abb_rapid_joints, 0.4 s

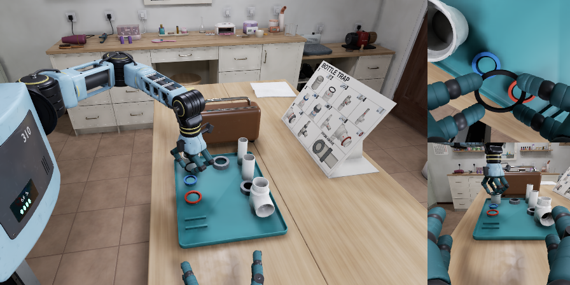R joints 38 60 -57 90 -18 66 165, 453 -137 140, -2 100 0, 100 2 0, 112, tips 19 -66 131, 19 66 131, -19 66 131, -19 -66 131. L joints 86 63 -94 116 -95 84 2, 427 242 73, 0 -1 -100, 64 -77 1, 30, tips 19 24 108, 19 -22 109, -19 -22 109, -19 23 109. Torso joints 709. Base. Camera 398 -419 608, 12 83 -55, 99 -15 -1
T_ROB_R: MoveAbsJ [37.9,59.7,-56.6,90.0,-18.1,66.2,165.2], vmax, fine, tool0;
T_ROB_R: g_MoveTo 111.7;
T_ROB_R: Set_thumb [18.6,-65.9,131.1];
T_ROB_R: Set_index [18.6,65.8,131.2];
T_ROB_R: Set_middle [-18.6,65.8,131.2];
T_ROB_R: Set_ring [-18.6,-65.8,131.2];
T_ROB_L: MoveAbsJ [86.4,63.1,-93.8,115.8,-94.6,83.9,2.5], vmax, fine, tool0;
T_ROB_L: g_MoveTo 29.8;
T_ROB_L: Set_thumb [18.5,23.6,108.5];
T_ROB_L: Set_index [18.6,-22.5,108.9];
T_ROB_L: Set_middle [-18.6,-22.1,109.1];
T_ROB_L: Set_ring [-18.6,22.9,109.1];
Set_torso [709.5];
Set_base [0.0,0.0,0.0];

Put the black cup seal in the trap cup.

T_ROB_R: MoveAbsJ [37.9,59.7,-56.6,90.0,-18.1,66.2,165.3], vmax, fine, tool0;
T_ROB_R: Set_thumb [18.6,-65.8,131.2];
T_ROB_R: Set_index [18.6,65.7,131.2];
T_ROB_R: Set_middle [-18.6,65.7,131.2];
T_ROB_R: Set_ring [-18.6,-65.7,131.2];
T_ROB_L: MoveAbsJ [87.5,72.7,-92.4,114.4,-93.0,85.7,-29.0], vmax, fine, tool0;
T_ROB_L: g_MoveTo 15.1;
T_ROB_L: Set_thumb [18.5,20.1,106.7];
T_ROB_L: Set_index [18.6,-15.2,104.9];
T_ROB_L: Set_middle [-18.6,-15.1,105.8];
T_ROB_L: Set_ring [-18.6,16.5,105.8];
Set_base [0.1,-0.1,0.0];
